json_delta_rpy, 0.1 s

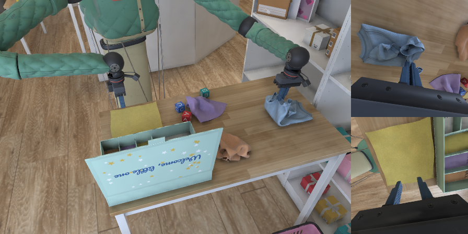R 495 -187 159, 0 0 -100, 99 -16 0, 40. L 778 490 135, -2 -13 -99, -16 -98 13, 4. Base. Camera 1492 -335 962, -67 28 -68, 42 91 -4

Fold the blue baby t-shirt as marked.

{"left": {"position": {"x": 1.8, "y": 12.8, "z": -1.0}, "rotation": {"roll": -0.8, "pitch": 0.1, "yaw": 0.0}, "grip": 0.00}}
